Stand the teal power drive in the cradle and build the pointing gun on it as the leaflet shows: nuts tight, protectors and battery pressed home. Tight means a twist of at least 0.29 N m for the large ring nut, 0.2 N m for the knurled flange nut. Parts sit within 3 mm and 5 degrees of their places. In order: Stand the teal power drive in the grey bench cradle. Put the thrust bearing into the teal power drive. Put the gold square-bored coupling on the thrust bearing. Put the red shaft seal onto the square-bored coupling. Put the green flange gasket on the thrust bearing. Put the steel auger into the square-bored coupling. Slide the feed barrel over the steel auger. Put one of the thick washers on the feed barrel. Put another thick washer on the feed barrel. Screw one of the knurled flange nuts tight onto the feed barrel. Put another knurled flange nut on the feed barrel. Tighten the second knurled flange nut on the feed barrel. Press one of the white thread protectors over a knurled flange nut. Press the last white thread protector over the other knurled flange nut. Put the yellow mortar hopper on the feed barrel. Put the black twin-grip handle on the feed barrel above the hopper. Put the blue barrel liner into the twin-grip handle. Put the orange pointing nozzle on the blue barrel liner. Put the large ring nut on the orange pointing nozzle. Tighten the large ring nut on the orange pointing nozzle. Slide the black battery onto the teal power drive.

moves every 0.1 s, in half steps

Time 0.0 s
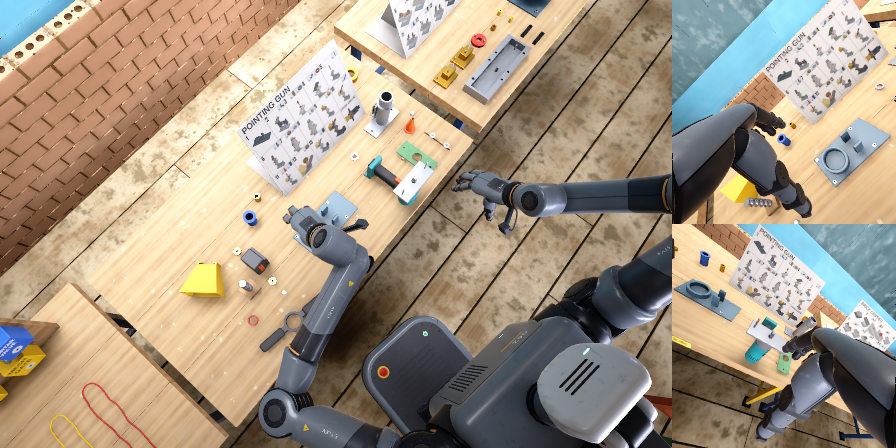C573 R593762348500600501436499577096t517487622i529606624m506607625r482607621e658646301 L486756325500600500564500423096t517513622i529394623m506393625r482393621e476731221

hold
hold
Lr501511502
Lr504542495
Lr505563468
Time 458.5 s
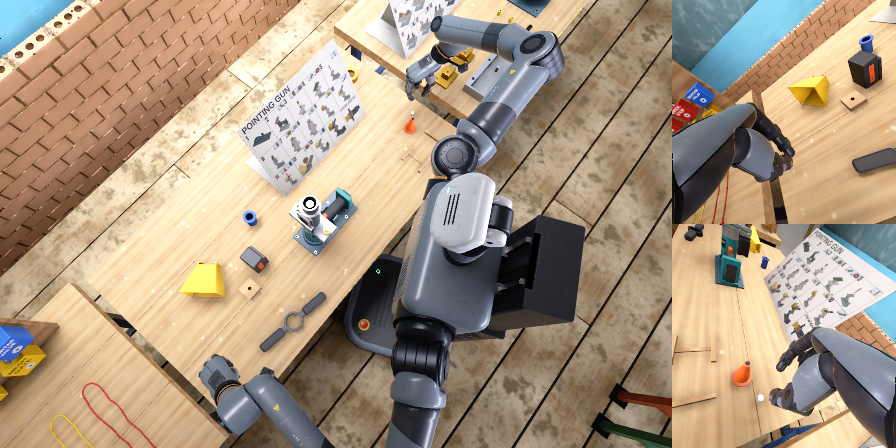C573 R567798454507598484402503482014t517525623i525567624m506544575r487540567e613694406 L433779240500600500580500440000t515460622i524449624m506456569r487459561e527727175

R500534500e500534500 L500534500e502536500
R500532500e500532498 L500532500e500534500
R500534500e500536498 L500534500e500536500
R500540500e500540498 L500538500e502540500
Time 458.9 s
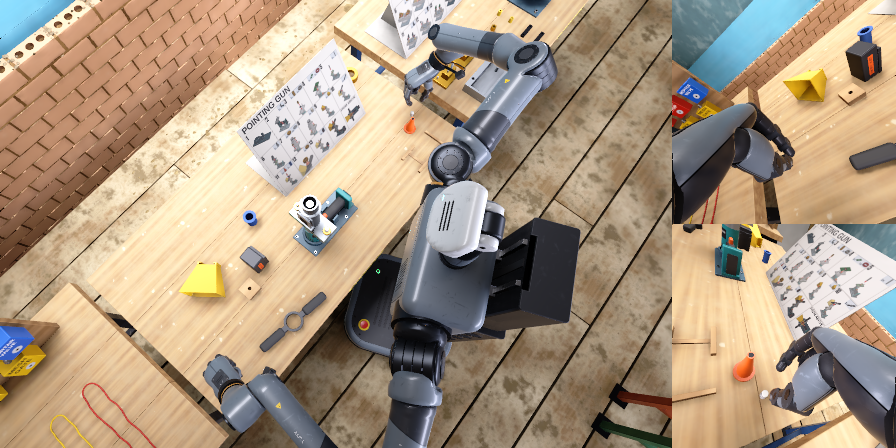C573 R567805454506598484402503482014t517525623i525567624m506544575r487540567e613702406 L433787240500600500580500440000t515460622i524449624m506456569r487459561e527735175

R500540500e502540498 L500540500e502540500
R500534500e502536498 L500536500e502536500
R500528500e502532496 L500528500e500532500
R502522498e504528494 L500520500e502530500
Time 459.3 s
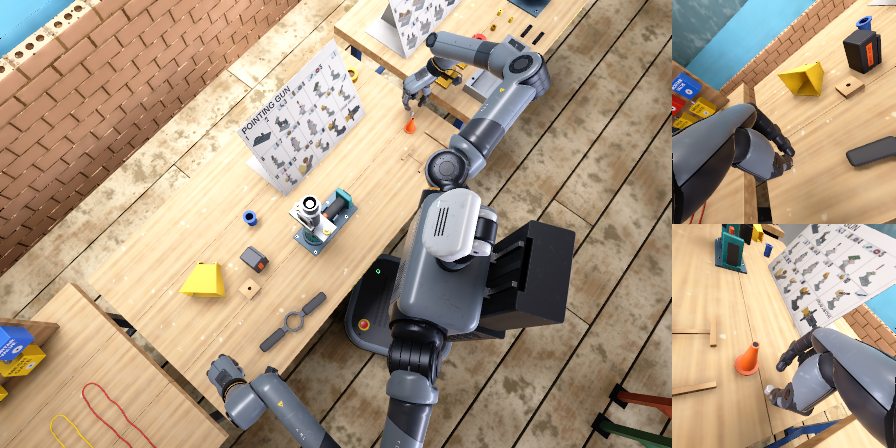C573 R567813454506598484402503482014t517525623i525567624m506544575r487540567e613710406 L433794240500600500580500440000t515460622i524449624m506456569r487459561e527743175

R500514498e502518496 L500514500e502520500
R500506500e500508500 L500508500
hold
hold
hold
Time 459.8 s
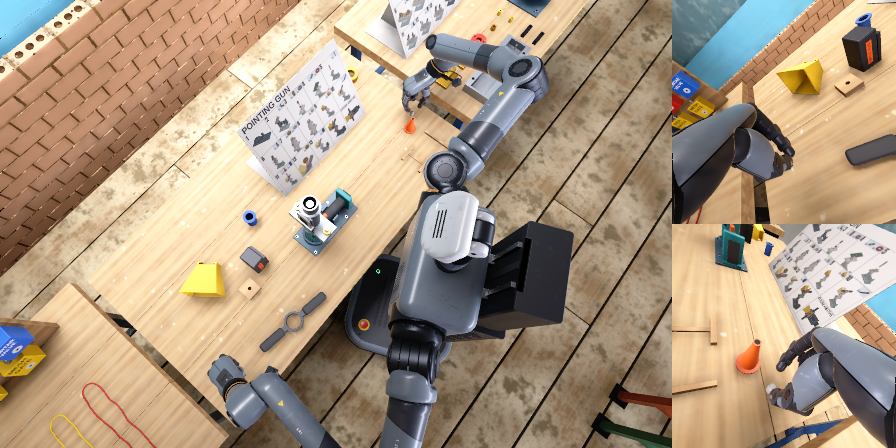C573 R567814454506598484402503482014t517525623i525567624m506544575r487540567e613712405 L433795240500600500580500440000t515460622i524449624m506456569r487459561e527745175

R500512502
R500522502
R500530502 L500500500
R500534502
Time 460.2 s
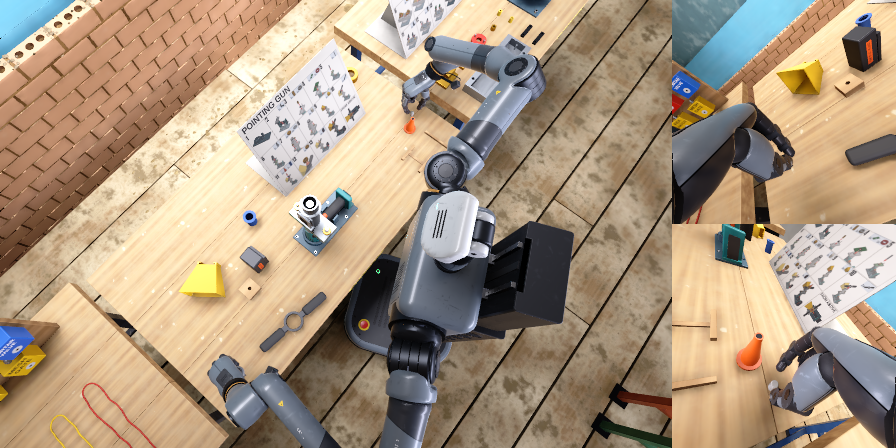C573 R567818454506598484402503482014t517525623i525567624m506544575r487540567e612714407 L433795240500600500580500440000t515460622i524449624m506456569r487459561e527745175

R500530502
R498522498
R500510500
hold
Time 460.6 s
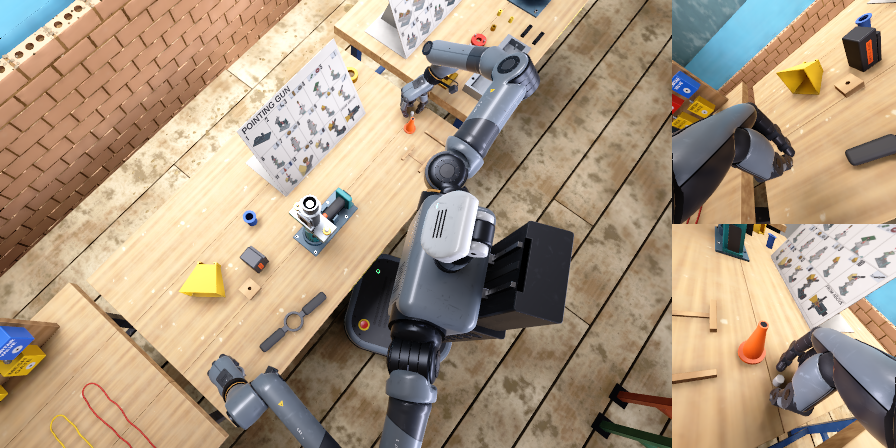C573 R567823454507598484402504482014t517525623i525567624m506544575r487540567e609715410 L433795240500600500580500440000t515460622i524449624m506456569r487459561e527745175

hold
Rt500503500i500499500
Rt500505500i500497500
hold
Rt500504500i500497500
